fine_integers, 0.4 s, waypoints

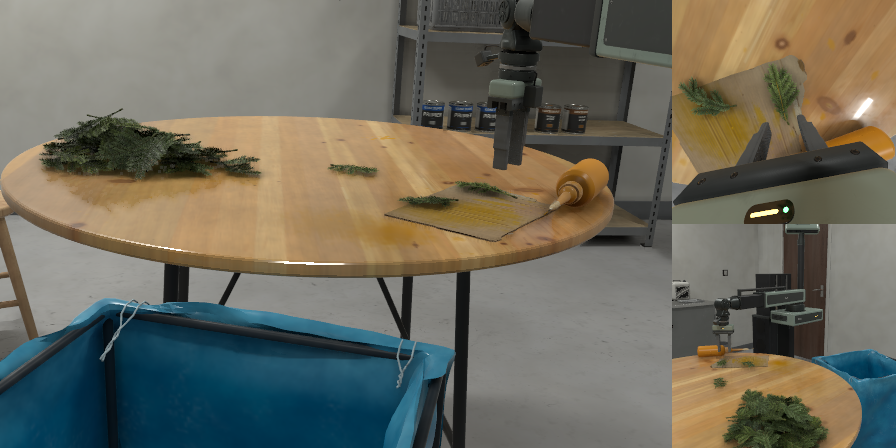R 127 -685 822, -1 0 -100, -72 -69 1, 46. Camera 617 606 1104, -14 -95 -30, -99 13 5
12698,-68473,82211,28851,-12351,-86,4600

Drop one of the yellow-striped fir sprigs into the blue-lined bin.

11210,-67585,82227,29777,-10048,-73,4600
